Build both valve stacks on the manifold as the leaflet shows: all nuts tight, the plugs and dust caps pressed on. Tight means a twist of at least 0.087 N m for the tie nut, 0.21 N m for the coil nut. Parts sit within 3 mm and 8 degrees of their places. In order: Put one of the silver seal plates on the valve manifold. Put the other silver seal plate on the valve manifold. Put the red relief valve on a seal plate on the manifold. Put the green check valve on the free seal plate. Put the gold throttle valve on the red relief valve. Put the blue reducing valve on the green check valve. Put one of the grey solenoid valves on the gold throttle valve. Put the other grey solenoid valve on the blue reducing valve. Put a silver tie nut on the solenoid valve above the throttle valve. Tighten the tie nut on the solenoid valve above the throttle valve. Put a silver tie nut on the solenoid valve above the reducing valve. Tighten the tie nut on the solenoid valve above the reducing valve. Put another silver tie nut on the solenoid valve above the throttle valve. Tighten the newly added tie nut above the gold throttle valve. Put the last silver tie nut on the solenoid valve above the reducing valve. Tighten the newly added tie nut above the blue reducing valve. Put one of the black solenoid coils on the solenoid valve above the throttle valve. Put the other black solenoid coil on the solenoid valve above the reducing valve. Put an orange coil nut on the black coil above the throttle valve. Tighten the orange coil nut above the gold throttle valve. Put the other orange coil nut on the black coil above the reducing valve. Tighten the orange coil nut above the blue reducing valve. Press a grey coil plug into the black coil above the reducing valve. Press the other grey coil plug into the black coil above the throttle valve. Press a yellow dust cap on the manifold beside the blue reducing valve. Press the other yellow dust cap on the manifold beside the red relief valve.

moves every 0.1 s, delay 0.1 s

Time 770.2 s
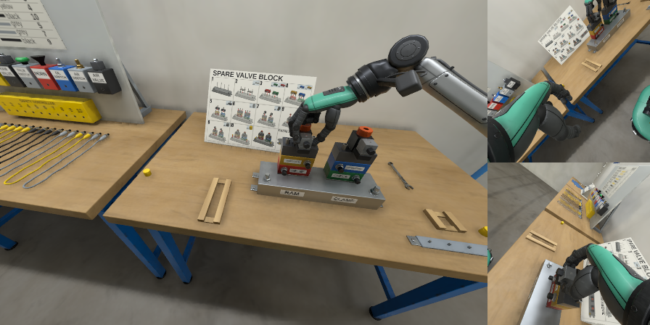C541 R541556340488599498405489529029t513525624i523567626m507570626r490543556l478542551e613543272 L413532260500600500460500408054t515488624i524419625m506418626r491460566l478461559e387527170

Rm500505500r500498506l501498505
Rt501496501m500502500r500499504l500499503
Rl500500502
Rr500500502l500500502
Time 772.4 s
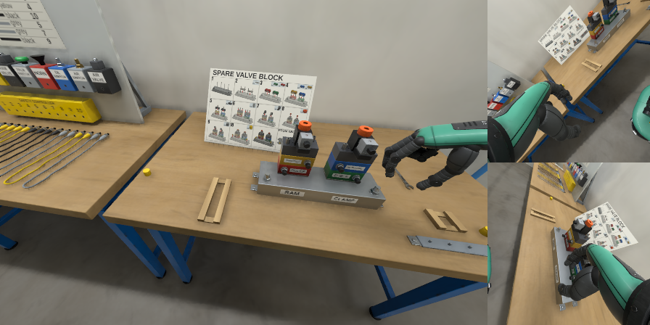C541 R592561310492600502425493565040t515519625i523574626m507575626r490540566l479539559e627522213 L413531260500600500460500408054t515488624i524419625m506418626r491460566l478461559e387527170

R559524496499512498500
R559524496499511498500
R558525496499511498500
R559524496499511497500
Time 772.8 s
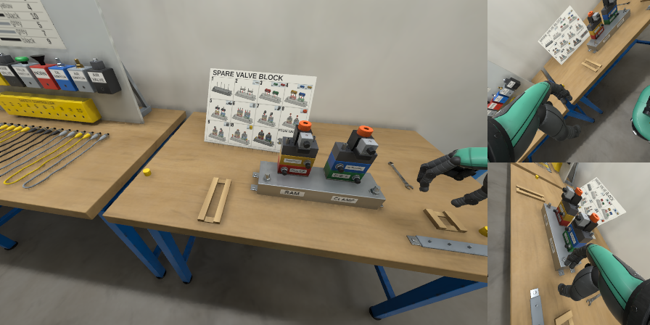C541 R616572309494600501436495577040t515519625i523574626m507575626r490540566l479539559e626522209 L413531260500600500460500408054t515488624i524419625m506418626r491460566l478461559e387527170

R559524496499511497500
R558524496499511497500
R558524496500511498500
R557524496500511498500
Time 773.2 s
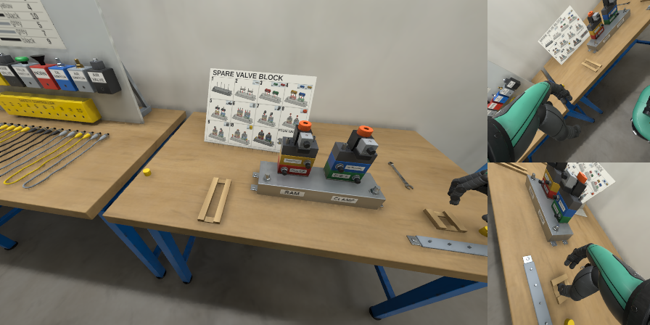C541 R641582307497600501449498586040t515519625i523574626m507575626r490540566l479539559e627524212 L413531260500600500460500408054t515488624i524419625m506418626r491460566l478461559e387527170

R552521497500510498500
R544518498499509498500
R532513499499506498500
R520508499500504498500
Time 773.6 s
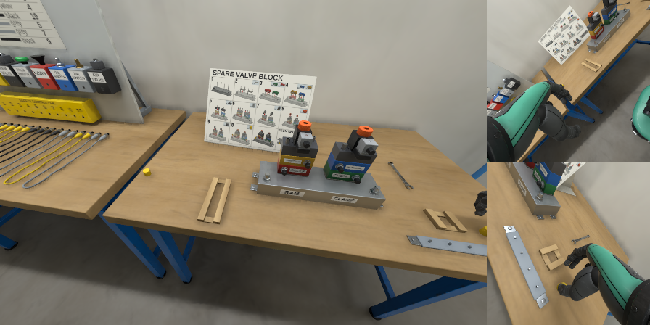C541 R662590306498600500461499592040t515519625i523574626m507575626r490540566l479539559e628528218 L413531260500600500460500408054t515488624i524419625m506418626r491460566l478461559e387527170

R509503500
hold
hold
hold
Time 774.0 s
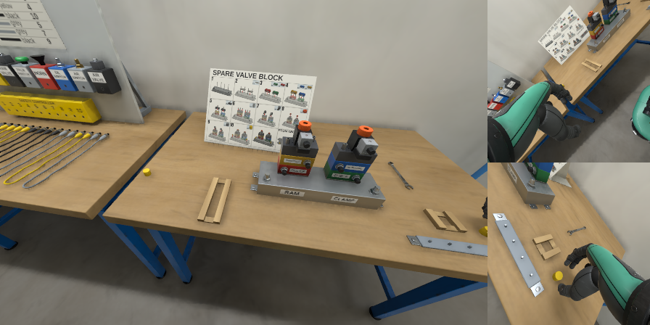C541 R665592305500600501464499593040t515519625i523574626m507575626r490540566l479539559e628528219 L413531260500600500460500408054t515488624i524419625m506418626r491460566l478461559e387527170

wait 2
Rt499499500i500501500m500499499
Rt499494501i499509502m499492497
Rt499483501i496520501m498475479
Rt500474499i495523499m499472463
Rt501475497i494522496m501480458
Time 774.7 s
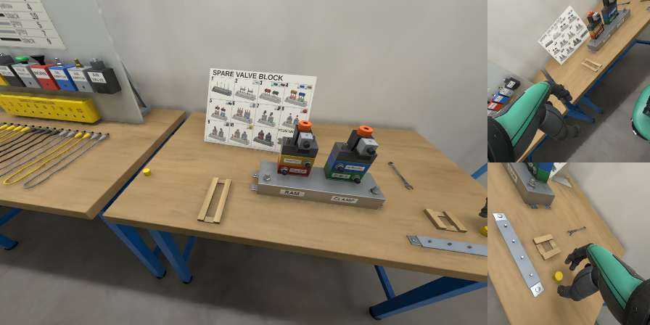C541 R665592305500600501464499593049t514509626i521588627m505557613r490540566l479539559e628528219 L413531260500600500460500408054t515488624i524419625m506418626r491460566l478461559e387527170

Ri495513497m501493474
Rm501498486
Rm500499494
hold
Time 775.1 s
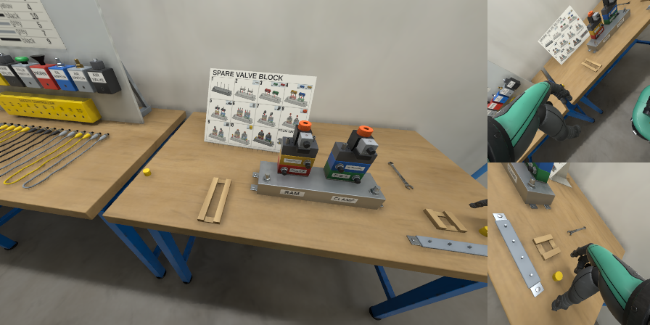C541 R665592305500600501464499593071t515488623i515606624m506544577r490540566l479539559e628528219 L413531260500600500460500408054t515488624i524419625m506418626r491460566l478461559e387527170

Rt500510501i500496501
Rt500515501i500490501
Rt500515498i500488501
Rt500512492i500487496
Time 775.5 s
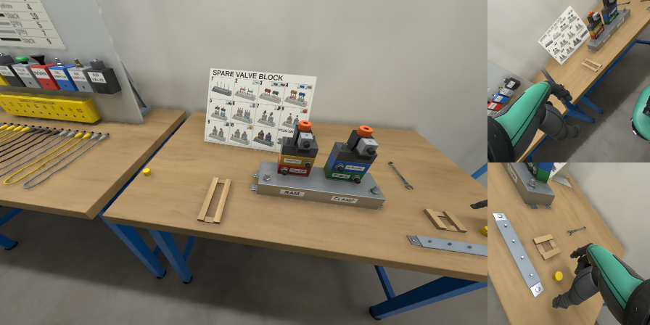C541 R665592305500600501464499593056t515499624i515598625m506543575r490540566l479539559e628528219 L413531260500600500460500408054t515488624i524419625m506418626r491460566l478461559e387527170

Rt500513483i500487488
Rt501510486i501486483
Rt500508490i501489487
Ri500497494
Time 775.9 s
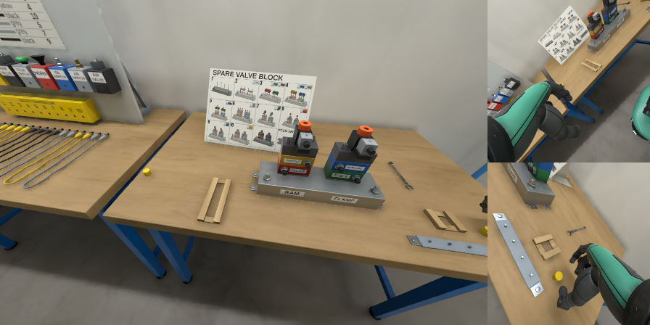C541 R665592305500600501464499593031t516515609i516579611m506543575r490540566l479539559e628528219 L413531260500600500460500408054t515488624i524419625m506418626r491460566l478461559e387527170

Rt500504499i500497499
Rt500505499i501496499m500500499r500500499
Rt500501500i500498500r500501500
Rr500500501
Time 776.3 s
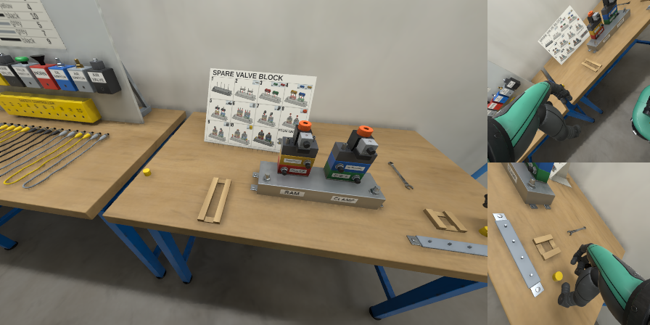C541 R665592305500600501464499593023t516520606i517574608m506543574r490540566l479539559e628528219 L413531260500600500460500408054t515488624i524419625m506418626r491460566l478461559e387527170

Rt500499500i500501500r500500501
hold
hold
R500510501
R500520502499500500500t500502500i500498500
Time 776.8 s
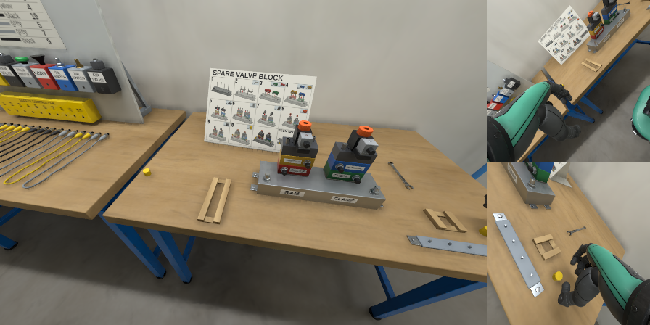C541 R665593306500600501464499593024t516520606i517574608m506543574r490540566l479539559e628528219 L413531260500600500460500408054t515488624i524419625m506418626r491460566l478461559e387527170

R500525501r500500499
R500524501t501507499i501492498m500500498r500500497l500501498
R500520500t501500500i500498500m500501500r500500499l500501500
R499515500t501506498i501493498m500500499r500500499l500500499
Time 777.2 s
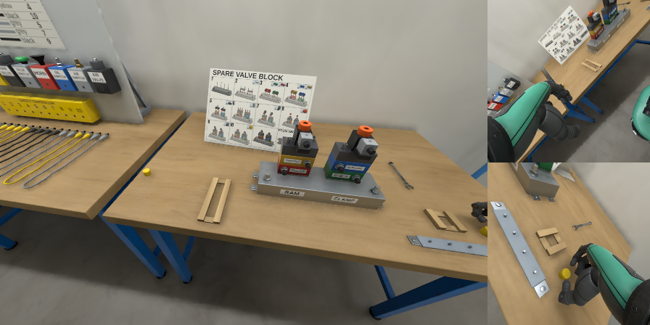C541 R665603306500600500464500593017t517524606i517569606m506543573r490540565l478539558e629530222 L413531260500600500460500408054t515488624i524419625m506418626r491460566l478461559e387527170

R499508499t500498500i500503501m500500502r500500502l500500501
R500503500m500500501r500500501
hold
Rt500501501i500497501
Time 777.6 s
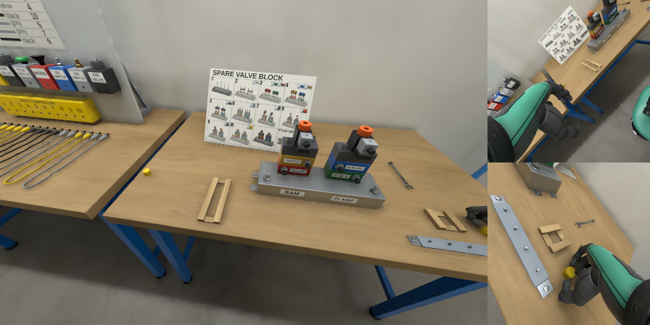C541 R665606306500600500464500593020t517523606i517571607m506544574r490540566l478539559e629531223 L413531260500600500460500408054t515488624i524419625m506418626r491460566l478461559e387527170

Rt501508501i501491501
Rt500509501i500494500
Rt500506498i500495497m500500499r500500499
Rt500497500i500497500m501500500r500500501
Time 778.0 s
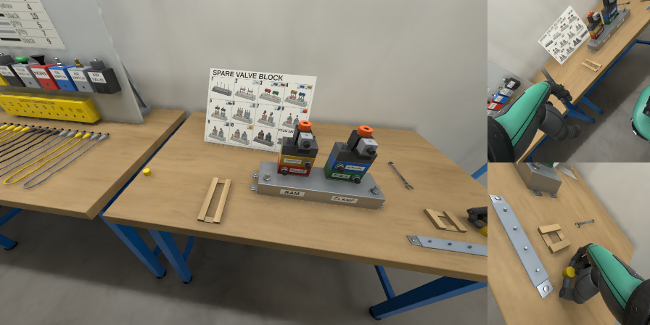C541 R665606306500600500464500593009t517530607i518565608m506544574r490540566l478539559e629531223 L413531260500600500460500408054t515488624i524419625m506418626r491460566l478461559e387527170

Rt500499498i501494498r500500499
Rt501508496i502488495m500500497r500500497l501500498
Rt502518492i504484490
Rt502518492i503485491r500500497l501501497
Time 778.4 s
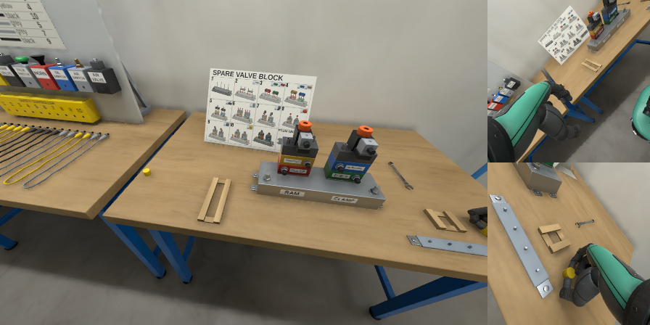C541 R665605306500600500464500593008t518529606i518561607m506544571r490540563l479539558e629531223 L413531260500600500460500408054t515488624i524419625m506418626r491460566l478461559e387527170

Rt502520491i504481490m500500497r500500497
Rt502520490i504480489m500500497l501500498
Rt502519490i503480488m500500497r500500497l500500498
Rt501517491i503482489m500500497l500500498
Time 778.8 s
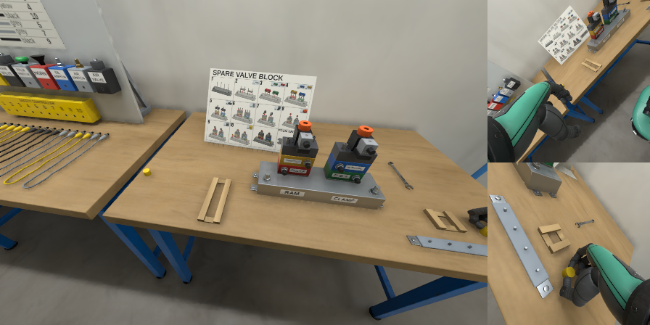C541 R665605306500600500464500593008t518530607i518562609m506544568r490540560l479540555e629531223 L413531260500600500460500408054t515488624i524419625m506418626r491460566l478461559e387527170

R500498500t501514493i503484491m500500497r500501497l500500498
R499487500t501512494i502485492m500500497l500501498
R495477502500501500500t501511494i502486492m500500497r500501498l500501498
R478473508500505500500i503487493m500501498l500501498
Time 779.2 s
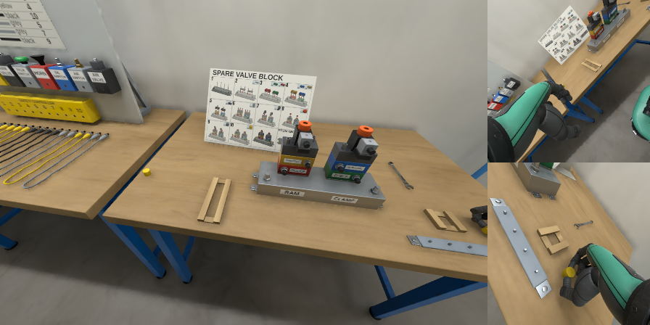C541 R664601306500600500464500593008t518530607i518562609m506544564r490541558l478541552e628530221 L413531260500600500460500408054t515488624i524419625m506418626r491460566l478461559e387527170

R459475514500509500500t501510495r500501499
R446478518500511500500t500509495i501488493m500501499l500501499
R441479520500512500500r499501499
R440480520500513500500t501508496r499501499
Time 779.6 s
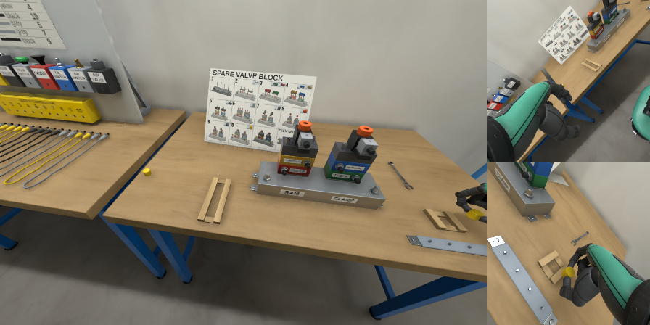C541 R645591313500600499478501598008t518530607i518562609m506545563r490542556l478542551e627521214 L413531260500600500460500408054t515488624i524419625m506418626r491460566l478461559e387527170

R440480520500514500500
R440481520501514501500
R440481521501513501500t500508496i502489494r500501500e498486512
R441481521500513501500
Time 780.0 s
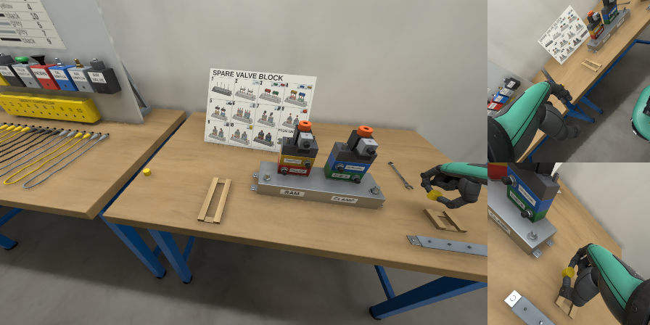C541 R620583322501600500497500600008t518530607i518562609m506545563r490543556l478542551e625512216 L413532260500600500460500408054t515488624i524419625m506418626r491460566l478461559e387527170

R442482520500513501500
R451492517501511501500
R463502513501509500500
R479511507
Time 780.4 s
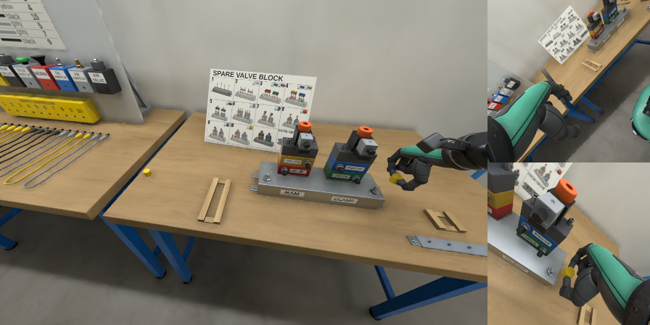C541 R599580329500600500513500599008t518530607i518562609m506545563r490543556l478542551e627516226 L413532260500600500460500408054t515488624i524419625m506418626r491460566l478461559e388527170

R492514503
R500510500
hold
hold
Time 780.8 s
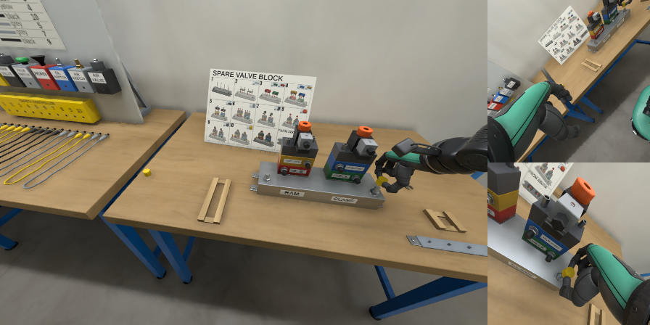C541 R597584329500600500514500599008t518530607i518562609m506545563r490543556l478542551e627518228 L413532260500600500460500408054t515488624i524419625m506418626r491460566l478461559e387527170

hold
R501504501498501503500
R503509501497501505500
R502508501498500504500
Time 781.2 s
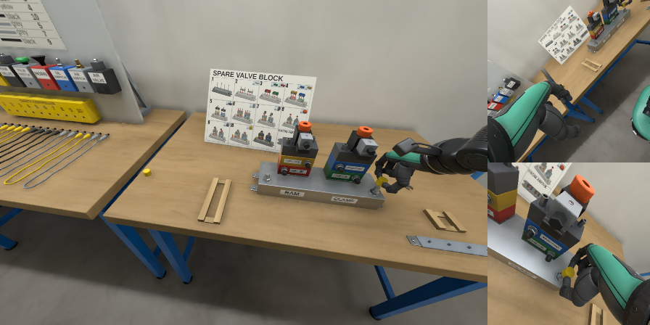C541 R598585330497600498515503599008t518530607i518562609m506545563r490543556l478542551e627519229 L413532260500600500460500408054t515488624i524419625m506418626r491460566l478461559e387527170

hold
hold
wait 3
R500500499
R500501499499500501500
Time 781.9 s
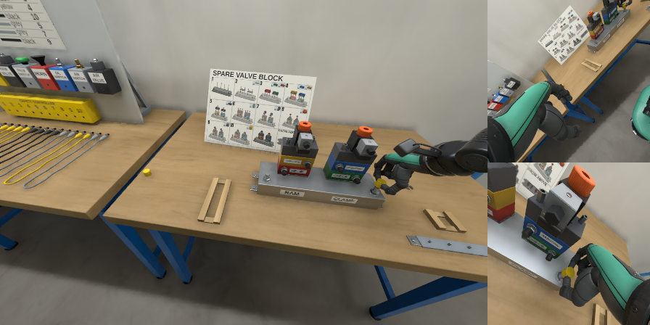C541 R598586330495600498515503599008t518530607i518562609m506545563r490543556l478542551e627519229 L413532260500600500460500408054t515488624i524419625m506418626r491460566l478461559e387527170

R500502499
R500503500
R500503500
R500504500
